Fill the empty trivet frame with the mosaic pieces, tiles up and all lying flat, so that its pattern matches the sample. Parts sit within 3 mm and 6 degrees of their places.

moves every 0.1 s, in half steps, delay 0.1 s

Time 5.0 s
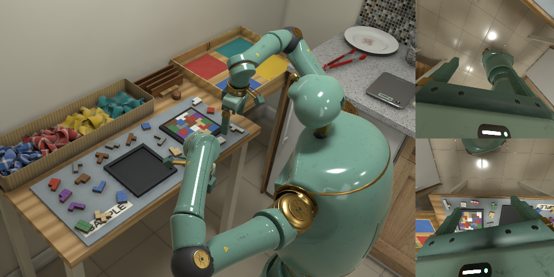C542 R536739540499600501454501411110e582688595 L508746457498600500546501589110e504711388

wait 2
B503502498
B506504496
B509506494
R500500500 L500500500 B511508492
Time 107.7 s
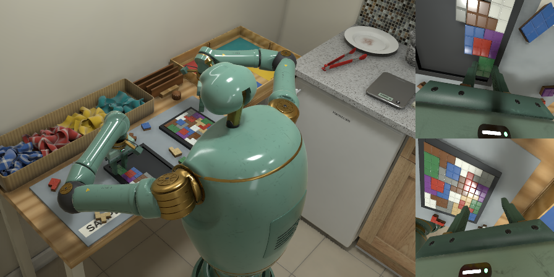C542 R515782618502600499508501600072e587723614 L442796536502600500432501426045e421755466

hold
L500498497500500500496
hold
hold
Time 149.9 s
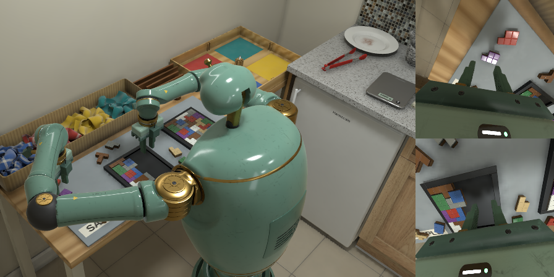C542 R470787556500600498566502575026e528732600 L401783499499600499532501595042e415725429

R583500544
R583502544501498499500
R583502544500498500500
R583500544
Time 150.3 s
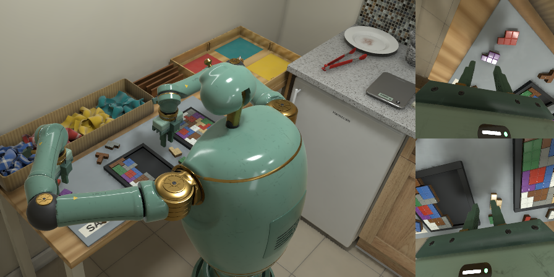C542 R487787565500600498564502577026e545731609 L401783499499600499532501595042e415725429

R584500546500496497497
R585502544
R585502544
R584500546499498499500
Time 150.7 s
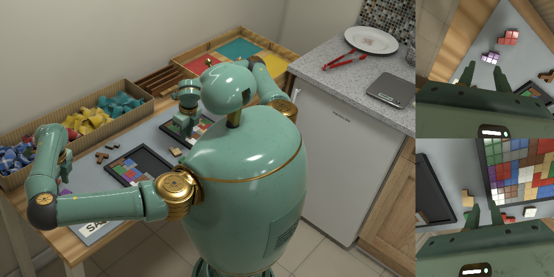C542 R502787573500600498563501578023e559731613 L401783499499600499532501595042e415725429

R583500544
R583500544500496497500
R583500544
R581500545
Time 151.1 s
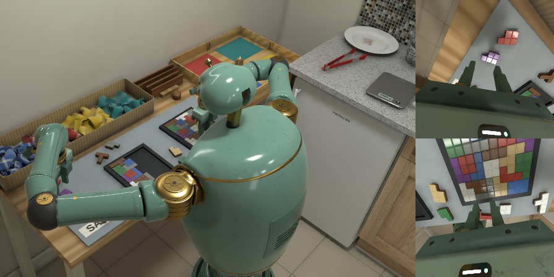C542 R521787583501600498561501579023e587729614 L401783499499600499532501595042e415725429

R581500545500498500500
R581502543
R583504541501496499500
R581506540
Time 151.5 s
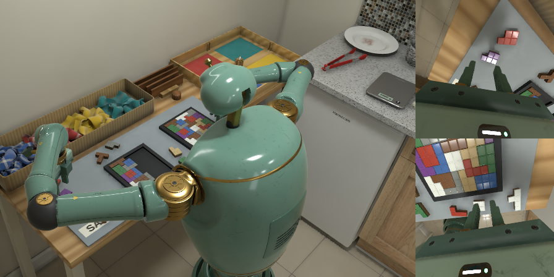C542 R536788591500600498560502580023e604728609 L401783499499600499532501595042e415725429

R576508540
R566512535500498500500
R552516528
R537518520
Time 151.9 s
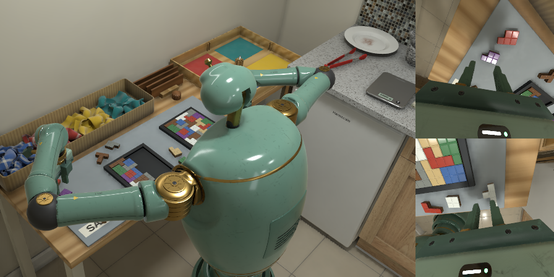C542 R550790599500600498558502581023e621728599 L401783499499600499532501595042e415725429

R519516512
R505514503
R500510500
R500506500
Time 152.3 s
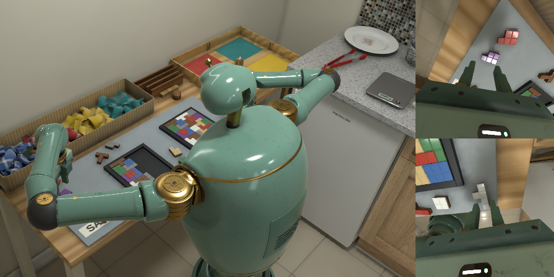C542 R554793601500600498558501581023e625727595 L401783499499600499532501595042e415725429

hold
hold
hold
R501506499
R501512499
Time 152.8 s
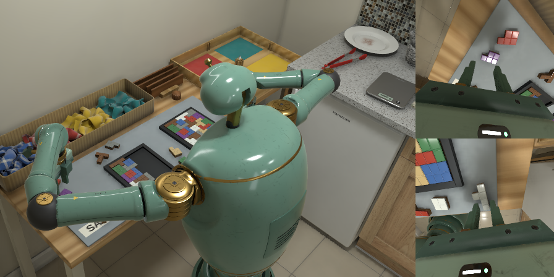C542 R554794601500600498559501581023e625728596 L401783499499600499532501595042e415725429

R501516499
R501516499
R501512499
R500508500
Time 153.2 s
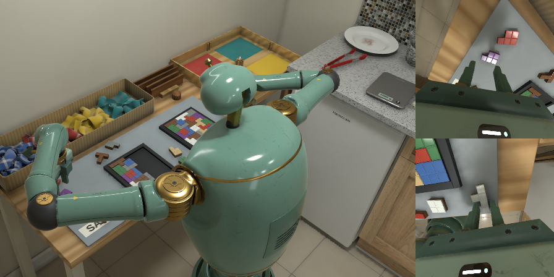C542 R554797601500600498558501581023e625728596 L401783499499600499532501595042e415725429

hold
hold
hold
R503498500500500500497
hold
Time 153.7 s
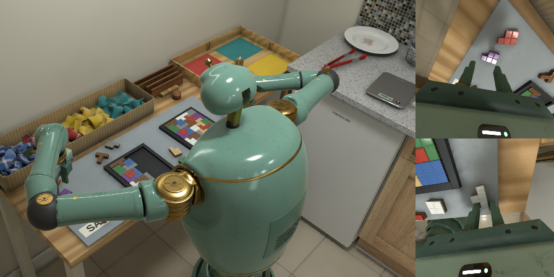C542 R554798601500600498559501581023e625728596 L401783499499600499532501595042e415725429

R500498500500500500497
R500498500
R500498500500500500497
hold
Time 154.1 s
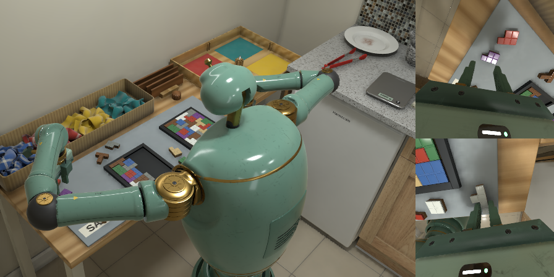C542 R554798601500600498558501581017e625728596 L401783499499600499532501595042e415725429

R500500500500500500497
hold
R501500499500500500497
R501500499500500500497
R501500499500500500497
R500500500500500500497
R500500500500500500497
R500500500500500500497
R501500499501500499497
R501500499501500499497
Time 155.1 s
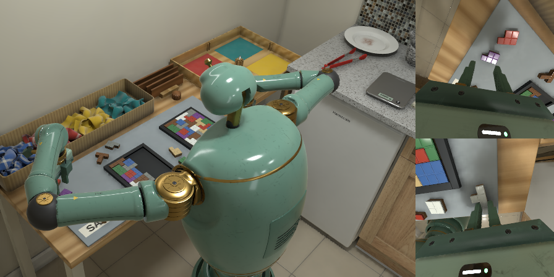C542 R554798602500600498558501581015e625728596 L401783499499600499532501595042e415725429

hold
R500496500
R501488499499500499497
R501480499500500500497
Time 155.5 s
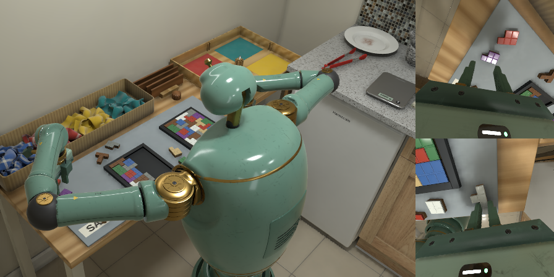C542 R554797601501600499558501581015e625728596 L401783499499600499532501595042e415725429

R500472500500500500497
R493472495500496500497
R479474489500490500497
R461478481500484500497
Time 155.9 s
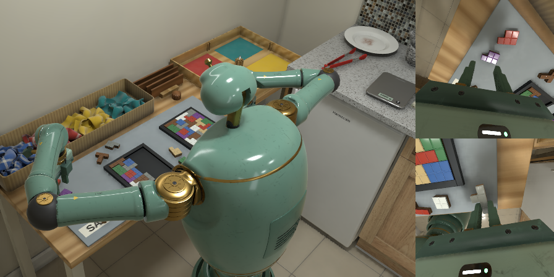C542 R553792601501600499557501582015e625727596 L401783499498600499532501595042e415725429

R446480476500478500497
R432482469500472500500
R423488465499468501500e412498549
R416494463499466501500e403498547
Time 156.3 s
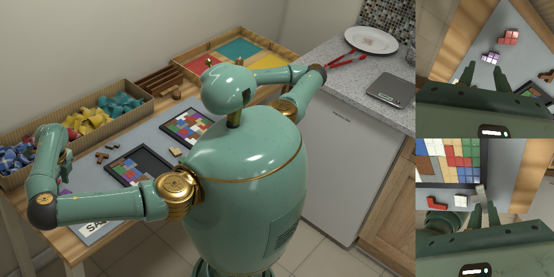C542 R541788595501600499542500591015e615728603 L401783499498600499532501595042e415725429

R414496461500466500500
R416500460500466500500
R416500463499464501500
R417500464500464503497
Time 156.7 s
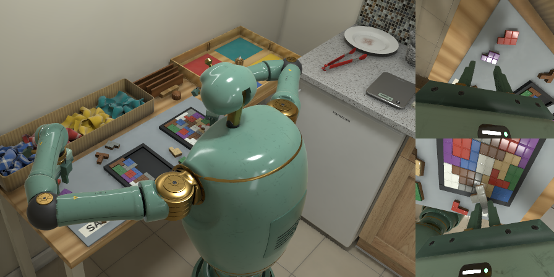C542 R524788588503600499518501598015e593728612 L401783499498600499532501595042e416725429

R416500463500466503500
R414502461500466503500
R411502461499464501500
R414500461500464500500
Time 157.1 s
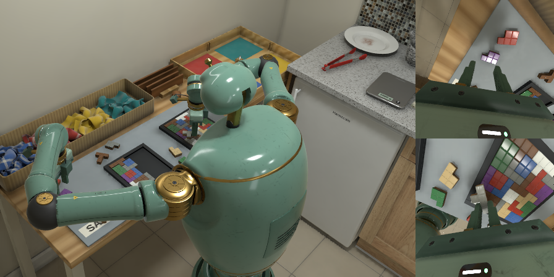C542 R506788580502600499492501600015e571729615 L401783499498600499532501595042e416725429

R416496463501466501500
R416496463500466503500
R416496463499466501500
R414496461499466501500
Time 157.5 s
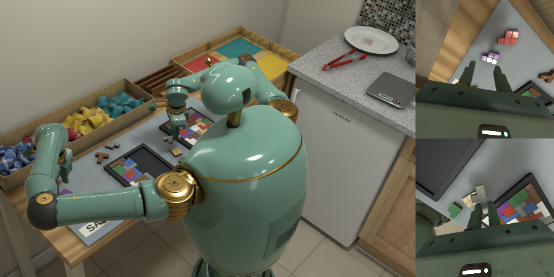C542 R485788571503600499465502594015e546728609 L401783499498600499532501595042e416725429

R413498463500464503500
R414500461500464503500
R417502461501466501500
R423504465501468501500
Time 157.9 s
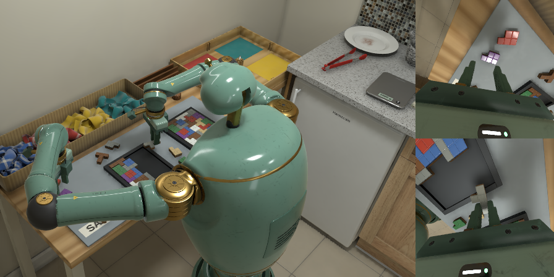C542 R470788564503600500445502583015e532727603 L401783499498600499532501595042e416725429

R429508469500470503500
R440510476500474503500
R456510481500480503500
R471508488500488503500
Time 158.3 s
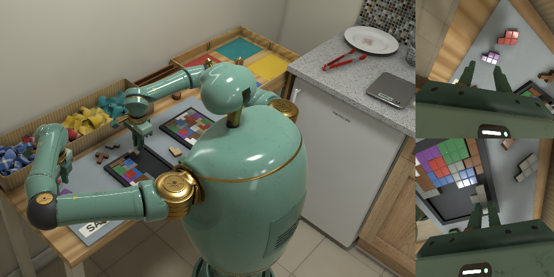C542 R456790558503600501429501570015e519726593 L401783499498600499532501595042e416725429

R488510495500494500500
R497510500500498500500
R501508501
R501504501500500500497
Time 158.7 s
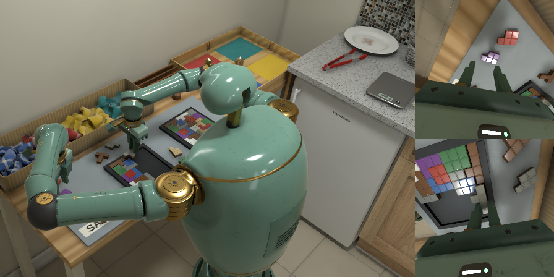C542 R453792557502600501426501567015e516727589 L401783499499600499532501595042e416725429

R503500500500500500497
R501498499500500500497
R500498500500500500497
R500500500500500500497
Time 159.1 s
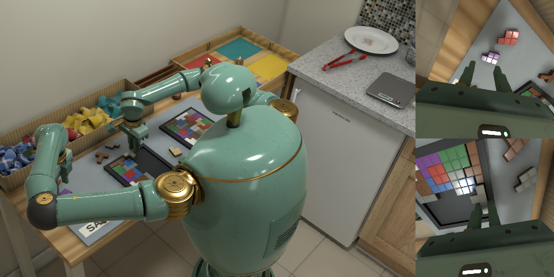C542 R453792557502600501426501567015e516728589 L401783499499600499532501595042e416725429

R503500500500502500497
R503498500500500500497
R501498499500500500497
hold
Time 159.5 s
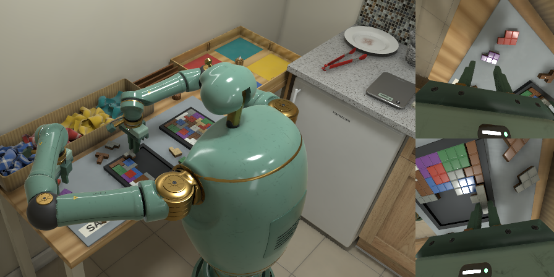C542 R453792557502600501426501567015e516728589 L401783499499600499532501595042e416725429

hold
R501500501501500501497
R500502503
R499506501
R500510500
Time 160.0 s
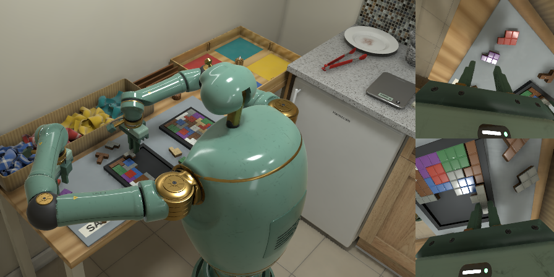C542 R453793557502600501426501567015e516728590 L401783499499600499532501595042e416725429

R501512499
R501510499
R499510499
R497508500
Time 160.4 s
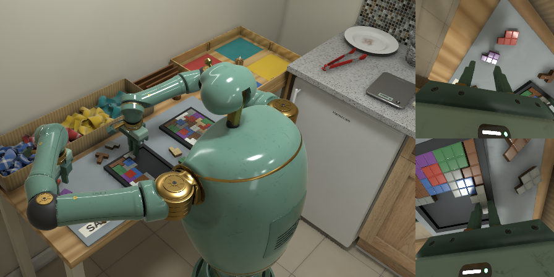C542 R453795557502600501426501567015e516730589 L401783499499600499532501595042e416725429

R497504500499500501497
R499502499
R499500499500500500500
R500500500
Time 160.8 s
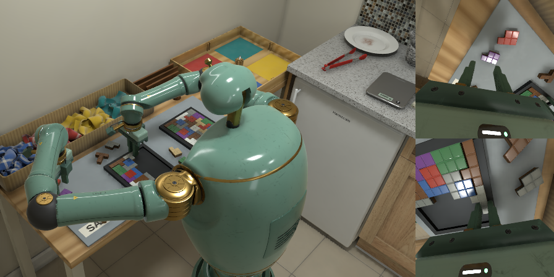C542 R452796557502600500426501567015e516730589 L401783499498600499532501595042e416725429

hold
hold
hold
hold
R500500500500500500515
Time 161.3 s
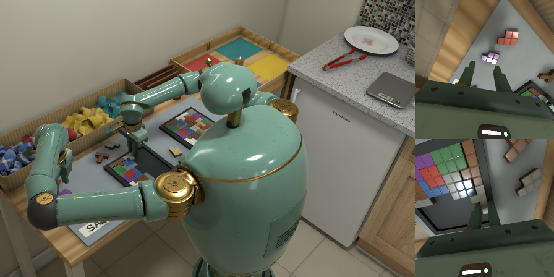C542 R452797557502600500426501567015e516730589 L401783499499600499532501595042e416725429

R500498500500500500508
hold
hold
hold
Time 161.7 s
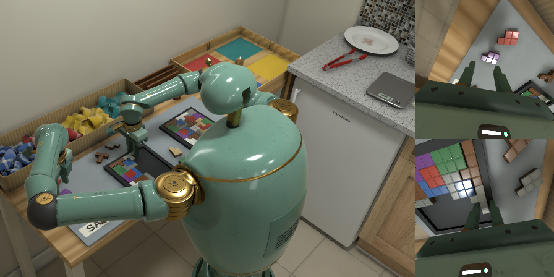C542 R452796557502600500426501567023e516730589 L401783499499600499532501595042e416725429

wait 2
R501496499
R501492499
R500486500
R500484500
R501484499
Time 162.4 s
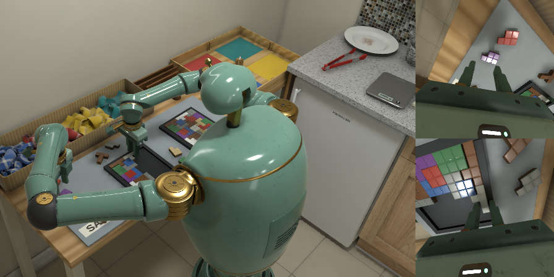C542 R452795557502600500426501567023e516729589 L401783499499600499532501595042e416725429

R501488499
hold
hold
R503498500500500500517
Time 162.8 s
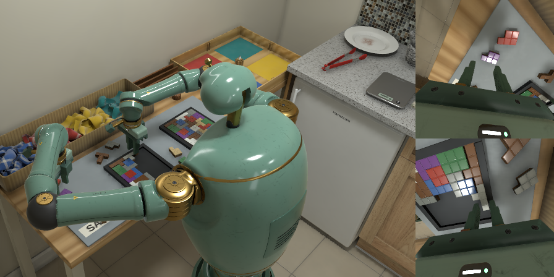C542 R452793557502600500426501567023e516728589 L401783499499600499532501595042e416725429

R513490502500506500500
R524480508500512500500
R538476512500520500500
R547478514500526500500
